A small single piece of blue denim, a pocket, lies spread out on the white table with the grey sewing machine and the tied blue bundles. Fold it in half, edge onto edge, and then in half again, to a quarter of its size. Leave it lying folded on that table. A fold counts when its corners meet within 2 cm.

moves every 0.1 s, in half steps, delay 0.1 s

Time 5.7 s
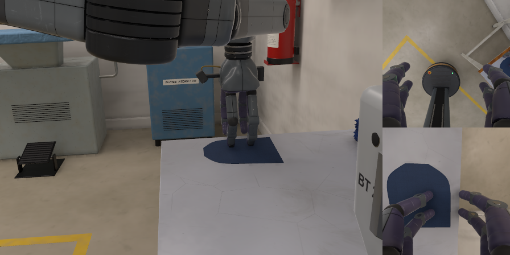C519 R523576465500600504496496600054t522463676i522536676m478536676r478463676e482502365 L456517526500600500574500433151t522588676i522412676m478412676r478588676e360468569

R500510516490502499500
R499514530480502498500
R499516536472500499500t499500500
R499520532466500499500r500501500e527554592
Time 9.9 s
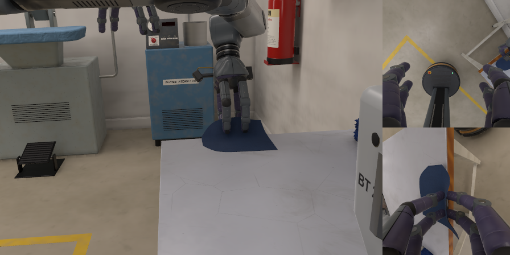C519 R523575475502587450496550587000t522489675i522508674m478507674r478490674e497491411 L456517526500600500574500433151t522588676i522412676m478412676r478588676e360468569

R501482486538500502500i500492497
R498484484538502502500m500493497
R500484482538502502500r500509497
R502486482538500502500
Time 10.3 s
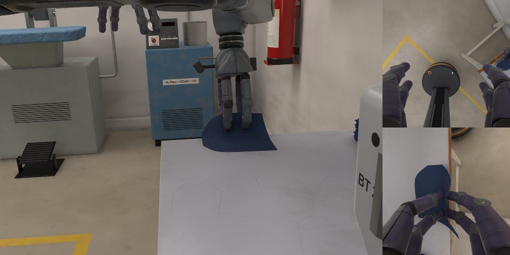C519 R523572472501598481496519598000t522489675i522508674m478507674r478490674e492490385 L456517527500600500574500433151t522588676i522412676m478412676r478588676e360468569

R502486482538500502500t500507497
R500486482538500502500
R500486478538500502500m500492497r500509496
R500488478538500502500
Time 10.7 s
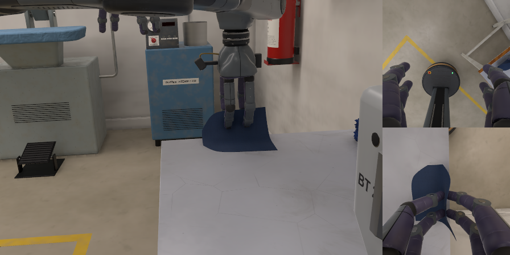C519 R523569470500600506496494600000t522489675i522508674m478507674r478490675e486491370 L456517527500600500574500433151t522588676i522412676m478412676r478588676e360468569

R502488478540500502500
R502488478538500502500
R500492484526500502500
R499496494512500501500
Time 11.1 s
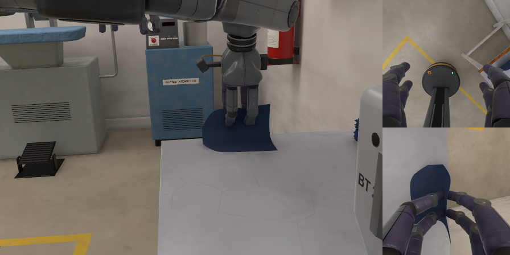C519 R523566466499594533496467594000t522489675i522508674m478507674r478490675e474491353 L456517526500600500574500433151t522588676i522412676m478412676r478588676e360468569

R500500500
hold
hold
hold
